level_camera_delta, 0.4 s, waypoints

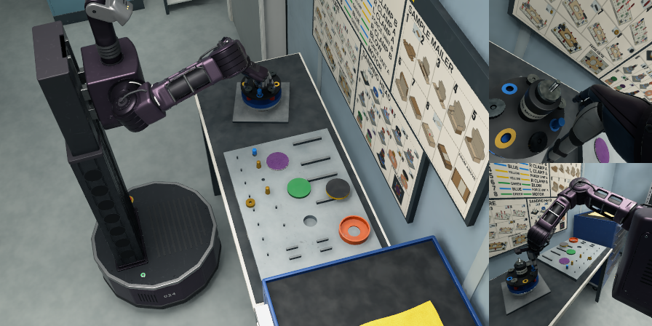R -44 1433 1473, 0 100 0, 100 0 -8, 60, tips 13 -10 103, 13 89 104, 5 36 62, -9 34 56, -18 33 50. Base. Camera 1577, -5 78 62, 100 7 0

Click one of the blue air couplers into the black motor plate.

R500504501500500500480t500511502i500489502m500501500r501500500l501500500 B500500500
